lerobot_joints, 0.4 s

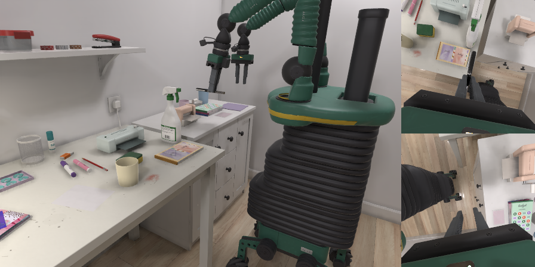R joints 7 12 23 114 -5 55 -75, 418 -113 1007, 0 1 -100, 100 6 0, 30. L joints 14 -6 -3 131 4 44 -18, 377 276 1030, 20 1 -98, 0 -100 -1, 10. Torso joints 620. Base. Camera -181 1274 1241, 49 -80 -34, -85 -53 2
{"right_j1.pos": 7.3, "right_j2.pos": 11.8, "right_j3.pos": 23.0, "right_j4.pos": 114.0, "right_j5.pos": -5.2, "right_j6.pos": 55.3, "right_j7.pos": -75.0, "right_grip.pos": 27, "left_j1.pos": 13.6, "left_j2.pos": -6.4, "left_j3.pos": -2.8, "left_j4.pos": 130.9, "left_j5.pos": 3.5, "left_j6.pos": 44.5, "left_j7.pos": -18.5, "left_grip.pos": 9, "t1.pos": 619.8, "forward.pos": 0.0, "left.pos": 0.0, "turn_left.pos": 0.0}

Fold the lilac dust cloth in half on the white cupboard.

{"right_j1.pos": 6.9, "right_j2.pos": 11.9, "right_j3.pos": 23.1, "right_j4.pos": 113.9, "right_j5.pos": -5.4, "right_j6.pos": 55.4, "right_j7.pos": -74.5, "right_grip.pos": 27, "left_j1.pos": 13.8, "left_j2.pos": -6.2, "left_j3.pos": -3.2, "left_j4.pos": 130.8, "left_j5.pos": 3.8, "left_j6.pos": 44.5, "left_j7.pos": -19.2, "left_grip.pos": 0, "t1.pos": 619.8, "forward.pos": -1.8, "left.pos": -65.2, "turn_left.pos": 0.0}
